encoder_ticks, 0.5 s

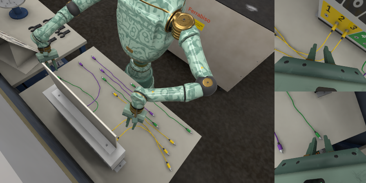R joints 49 37 -44 71 97 -86 -42, 566 -263 77, 20 39 -90, 98 -15 15, 25. L joints 76 62 -94 108 73 -79 100, 491 349 116, 39 15 -91, 36 -93 0, 24. Torso joints 423. Base. Camera 721 507 982, -41 -28 -87, -68 73 9
2606,2473,1546,2853,3151,1065,1574,25,2909,2757,984,3280,2877,1146,3188,24,423,0,0,2048

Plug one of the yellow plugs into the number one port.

2607,2472,1546,2853,3150,1065,1574,25,2885,2879,987,3310,2924,1022,3521,24,423,0,0,2048
